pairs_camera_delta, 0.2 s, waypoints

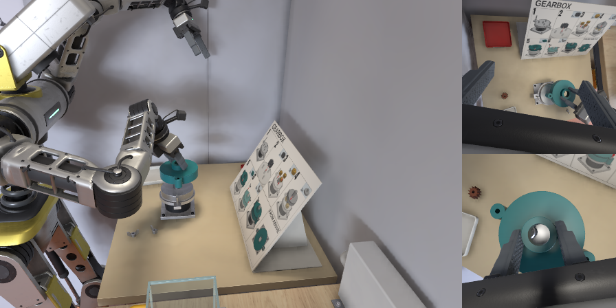R -162 25 1017, 32 64 70, 72 31 -62, 43. L -97 -334 1102, 48 87 9, -18 20 -96, 110. Base. Camera 655, 3 -90 -43

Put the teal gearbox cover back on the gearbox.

R: position x=-12 y=+9 z=+28 rotation rx=+0.6 ry=-1.7 rz=-0.6 grip=-10 | L: position x=+0 y=+0 z=+0 | base forward=+0 left=+0 turn_left=+0.0
